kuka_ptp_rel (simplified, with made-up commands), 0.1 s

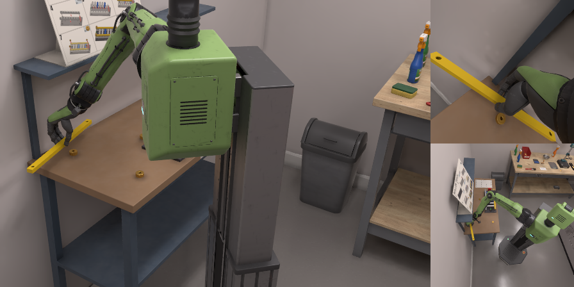R joints -56 88 83 -11 112, 326 -611 68, 0 0 -100, 87 -50 0, 16, tips 16 30 124, 22 61 125, 4 61 125, -13 60 121. Torso joints 849. Base. Camera 268 1026 964, -24 -84 -49, -97 25 5

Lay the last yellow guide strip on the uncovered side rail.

GRIP(1.4)
SET_base({forward -5.3, left 0.1, turn_left -1.37})
